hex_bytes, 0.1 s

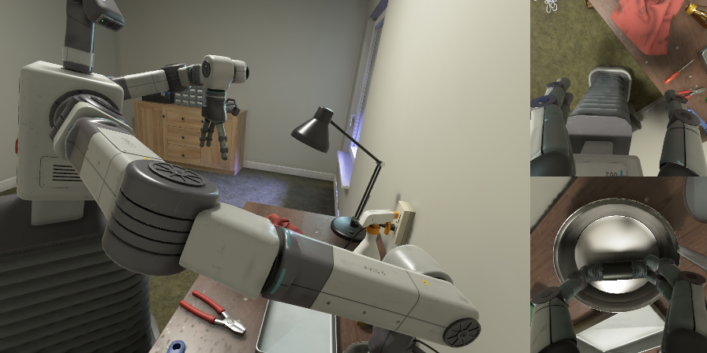R 251 504 348, 0 100 0, -73 0 -69, 72, tips 0 -45 145, 12 44 147, -12 44 147. L -139 243 868, 0 100 0, 55 0 -84, 126, tips 0 75 145, 12 -74 147, -12 -74 147. Camera 1297, 3 35 94, 100 -9 0

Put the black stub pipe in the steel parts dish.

8008008008008008004EA8007BB80180083B80180082F800800800800800800800000800800800800800800800800800
